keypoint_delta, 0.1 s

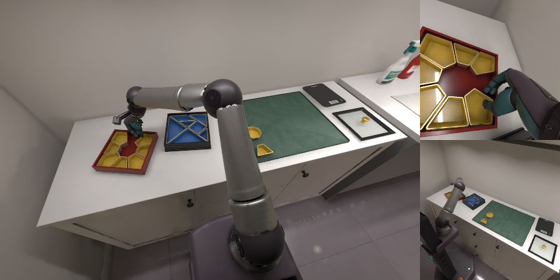R -334 591 517, 16 98 -11, -87 19 46, 17, tips 15 32 124, 24 61 126, 7 67 125, -10 40 65, -22 39 59. Base. Camera 651, 0 77 63, 100 0 0

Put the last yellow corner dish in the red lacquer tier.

R558471507499500502507499498t500500500i500500500m500495500r500500500l500500501 B500500500
